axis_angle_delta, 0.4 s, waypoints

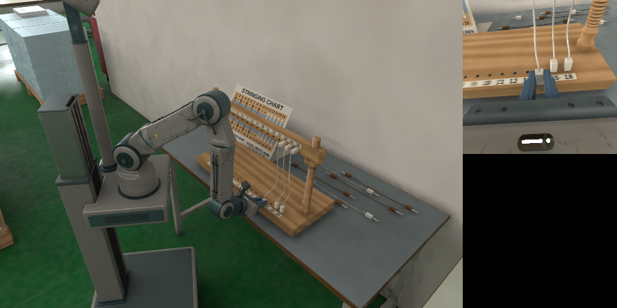R 535 -97 92, 78 48 -40, 53 -85 0, 13. Base. Camera 285 -1073 977, 11 83 -55, 99 -13 0

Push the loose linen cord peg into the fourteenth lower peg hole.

position: 1.5 0.9 1.7; rotation: 0.50 -0.86 0.01 2.8; gripper: 0.0
base: 0.0 0.0 0.0
